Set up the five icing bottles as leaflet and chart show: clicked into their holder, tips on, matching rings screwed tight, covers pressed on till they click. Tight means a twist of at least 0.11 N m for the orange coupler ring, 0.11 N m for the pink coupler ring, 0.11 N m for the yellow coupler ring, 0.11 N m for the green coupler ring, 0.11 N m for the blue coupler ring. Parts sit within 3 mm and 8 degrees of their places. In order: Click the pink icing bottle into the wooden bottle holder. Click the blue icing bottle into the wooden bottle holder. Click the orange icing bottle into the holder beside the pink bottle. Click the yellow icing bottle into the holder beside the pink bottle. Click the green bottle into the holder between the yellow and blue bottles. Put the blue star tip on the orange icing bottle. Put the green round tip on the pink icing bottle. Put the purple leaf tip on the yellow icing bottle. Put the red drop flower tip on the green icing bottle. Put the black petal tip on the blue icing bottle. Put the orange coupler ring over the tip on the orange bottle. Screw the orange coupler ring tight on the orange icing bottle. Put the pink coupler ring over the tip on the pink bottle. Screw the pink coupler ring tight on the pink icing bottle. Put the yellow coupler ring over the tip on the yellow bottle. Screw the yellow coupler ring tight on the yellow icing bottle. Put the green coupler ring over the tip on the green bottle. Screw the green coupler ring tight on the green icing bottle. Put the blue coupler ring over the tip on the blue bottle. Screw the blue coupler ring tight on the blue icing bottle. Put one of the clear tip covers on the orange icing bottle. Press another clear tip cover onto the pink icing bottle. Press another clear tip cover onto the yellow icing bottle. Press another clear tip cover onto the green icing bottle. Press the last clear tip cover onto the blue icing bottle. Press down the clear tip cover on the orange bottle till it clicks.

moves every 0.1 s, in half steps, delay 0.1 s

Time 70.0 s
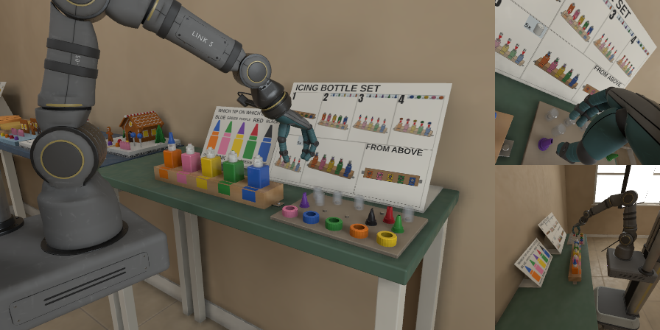C516 R525557437499600500593501538034t513516604i520562605m505563605e435476402

R608540416
R606540416
R606540416501500498500
R606540416
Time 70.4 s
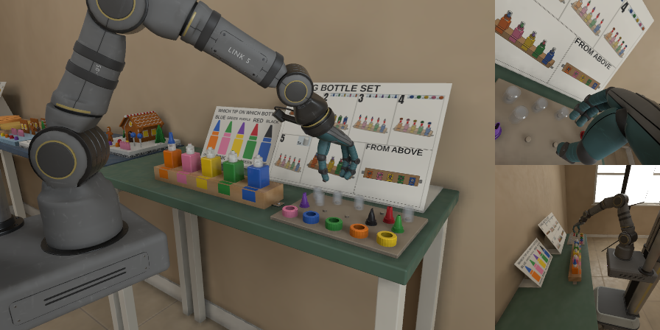C516 R543564422499600500593501538034t513516604i520562605m505563605e451482398

R606538419
R592534429
R575530441
R546518466
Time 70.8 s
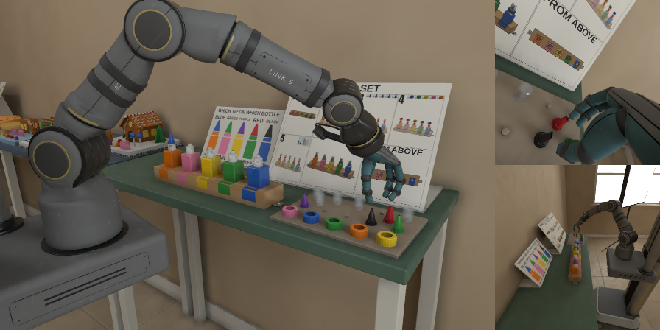C516 R561571408499600500593501538034t513516604i520562605m505563605e466494392

R523508484
hold
hold
hold
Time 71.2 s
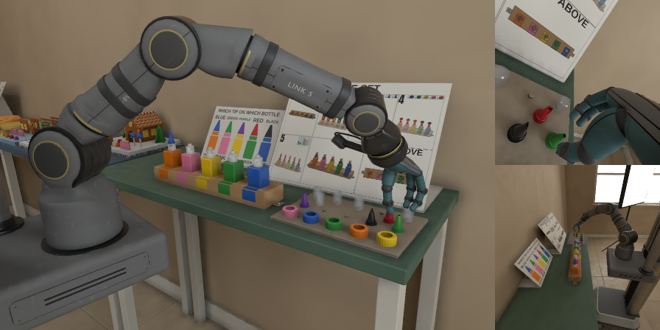C516 R567573403500600500593500538034t513516604i520562605m505563605e471499390

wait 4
R500514500
R500530500t500503500i500498500m501498500
R500542500t500505500i500495500m501495500
R501542498t500505500
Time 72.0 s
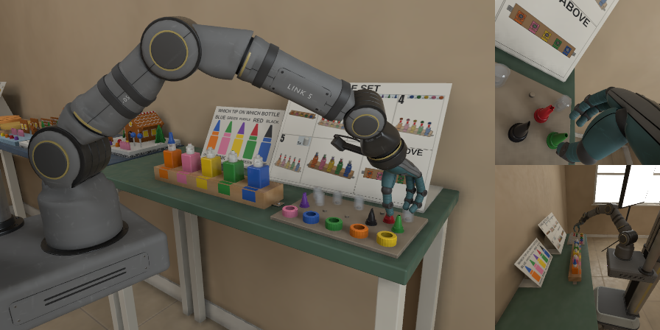C516 R567575403500600500593500538033t513517604i520562605m505562605e471499390

R499528497t500504500i500496500m500495500
Ri500499500m500499500
R500504500t500506499i499497499m499497499
Rt500503500i500496500m500496500
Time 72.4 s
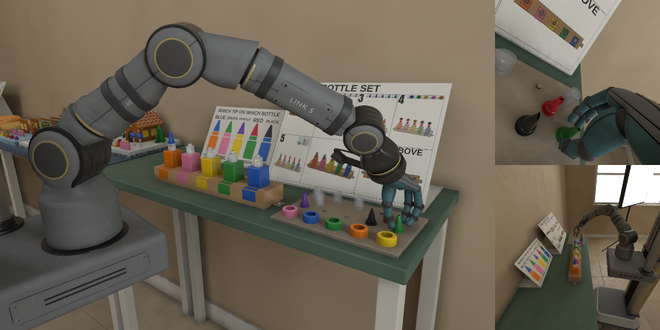C516 R567581403500600500593500538023t513522604i520557605m506557605e473502389

Rt500503500
Rt500502501i500497501m500496501
Rt500503500i500496500m500495500
Rt500504500i500496500
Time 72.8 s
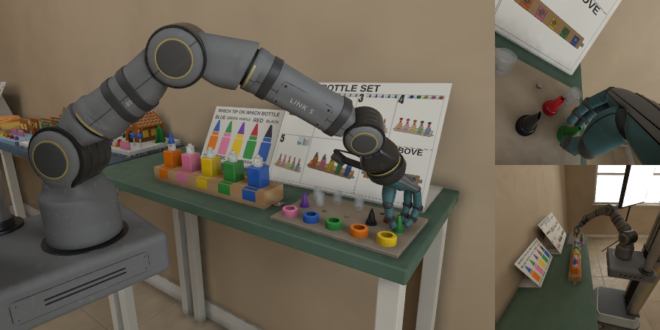C516 R567581403500600500593500538015t513526604i520553605m506553605e473502389

Rt500504499m500498499
Rt500507498i499497499m500497499
Rt501510497i499495498m499495498
hold
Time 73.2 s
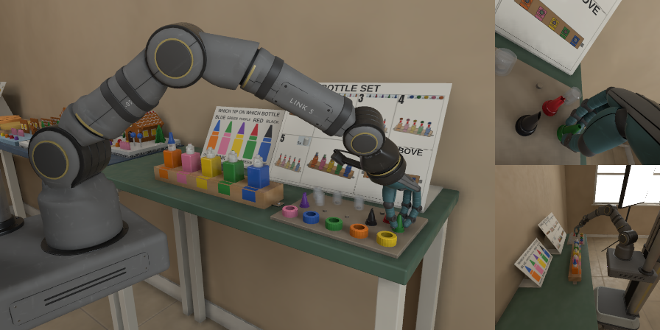C516 R567581403500600500593500538009t513529604i520550605m506550605e473502389

Rt501509497m500494497
hold
hold
R498474503
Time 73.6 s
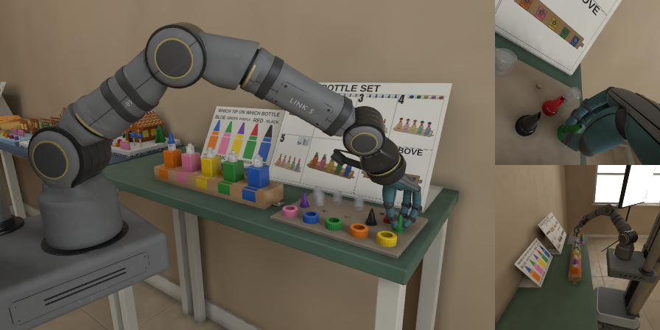C516 R567581403500600500593500538008t513530604i520549605m505550605e473502389

R493448507
R473422523
R449418541
R423428562
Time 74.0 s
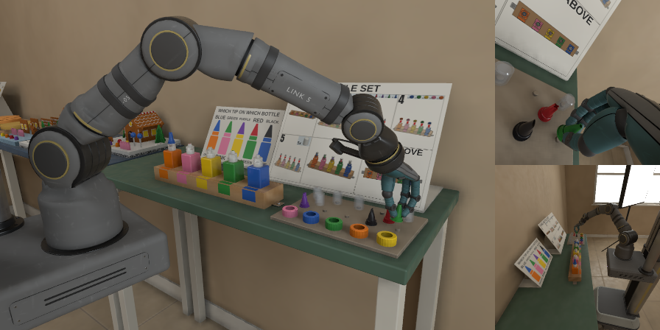C516 R566574404500600500593500538006t513530604i520549605m506548604e470498390

R405444574
R397458580499500502500
R396462582
R397464583
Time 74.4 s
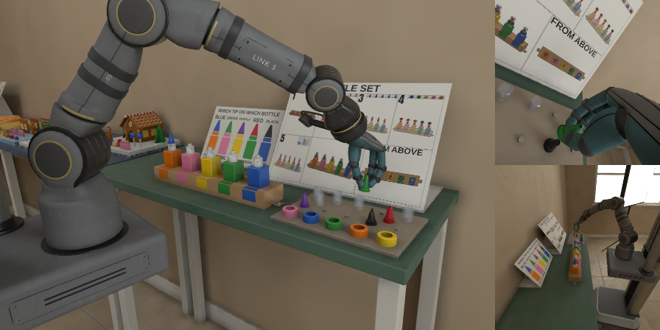C516 R551563416501600500593499538006t513530604i520549605m506548604e456485396

R394464584
R394464584
R394462584
R397462583501496503500i499495499m499497499
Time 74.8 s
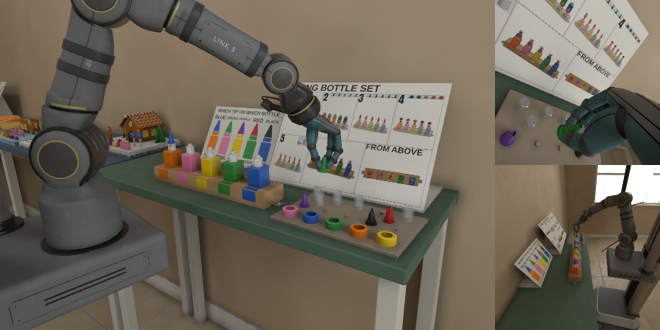C516 R533557430501600500593500538006t513530604i520549605m506548604e441478401

R397462583501490503500
R397466583499468502500
R394472584500446500500
R394482584499422502500
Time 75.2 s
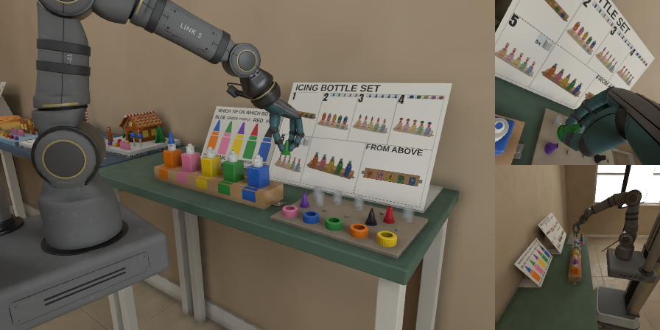C516 R515551444500600500590500543006t513530604i520549605m505548604e426475401

R393490585501408503500i499494498
R395496586501400503500
R394498588502398501500
R395500586502398501500
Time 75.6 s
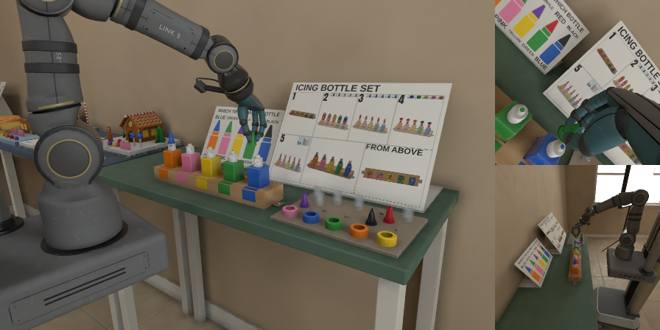C516 R497548458500600499559501581006t513530604i520549605m505548604e420474399

R394500588502398501500
R394500588502396501500
R394500588503396502500
R395504586502398504500
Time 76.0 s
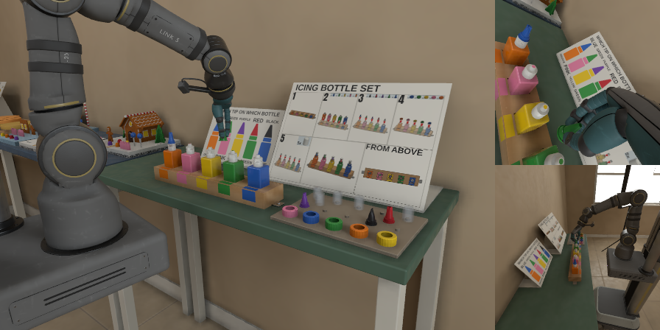C516 R478548473501600499504501600006t513530604i520549605m505547604e423474401

R397508583501402503500
R412514571502420501500
R431518557502440501500
R458516535502466501500
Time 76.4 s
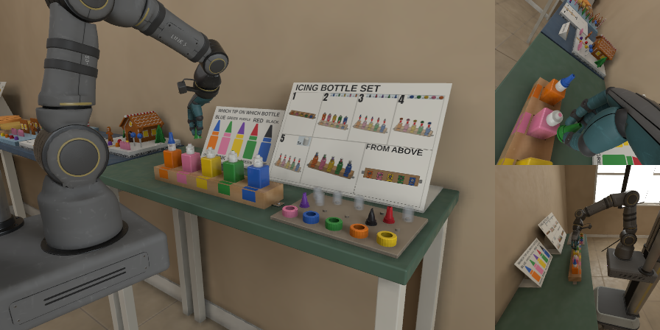C516 R460550487501600499449501586006t513530604i520549605m505547604e431476409

hold
Ri498493498
hold
hold
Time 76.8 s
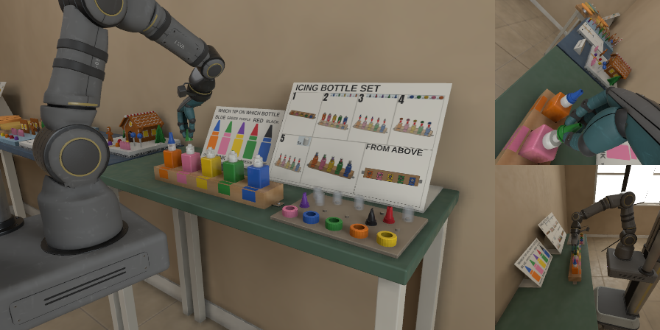C516 R455552492500600500436501577006t513530604i520549605m505547604e434477412

hold
hold
R504500498i499493497m501499500
hold
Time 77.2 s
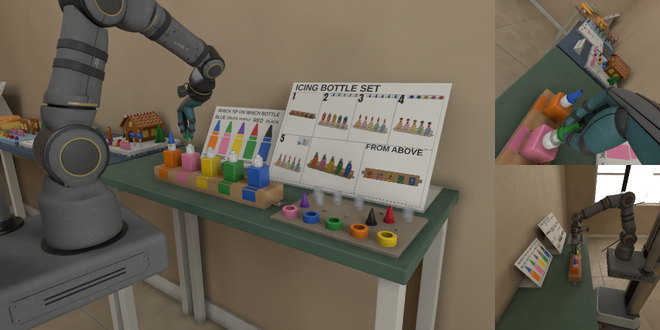C516 R455552492500600500437500577006t513530604i520549606m505547604e434477412

hold
hold
R501506498
R501514498
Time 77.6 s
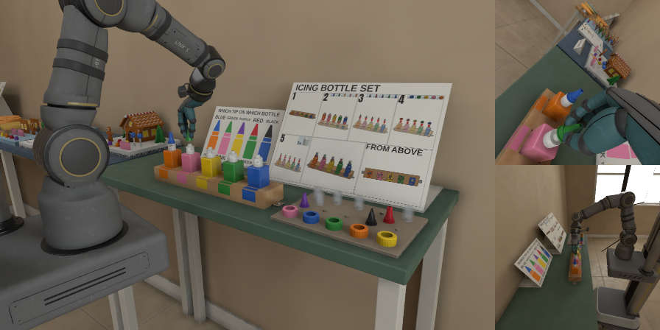C516 R455552491500600500437500577006t513530604i520549605m506548605e434477412

R500520500
R502522501t500506498i499495498
R502516501t500502500i500498500m500499500
Rt500499500i500501500m500501500
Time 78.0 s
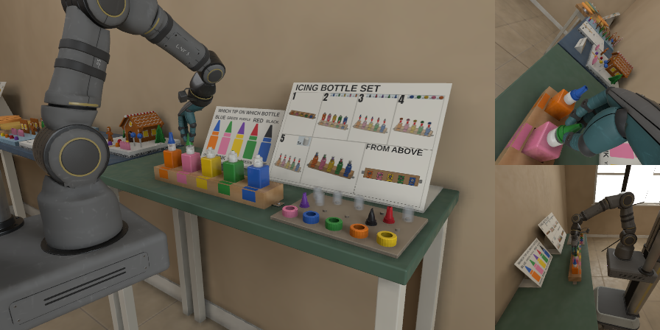C516 R455555491500600500437500577006t512530604i520549605m506548605e434478413

R501504498t500499500i500502500m500502500
Rt500499499m500503500
Rt500498500i500503500m500504501
Rt500494500i500506500m500509501
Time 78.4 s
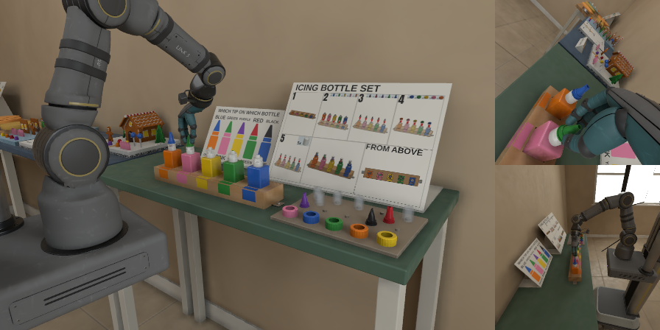C516 R455556491500600500437500577009t512528604i520551605m505548604e435478413

Rt500489500i500511500m500516501
Rt500491500m500518501
Rm500508500
Rm500500501
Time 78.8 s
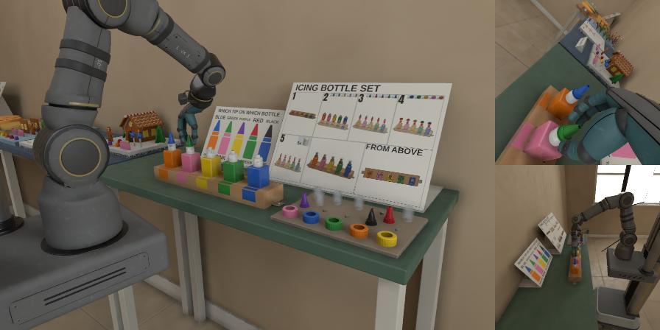C516 R455556491500600500437500577032t512518604i520561605m505564605e435478413

hold
R500494500t501499501m500498500
R503474499
R505452496502502501500
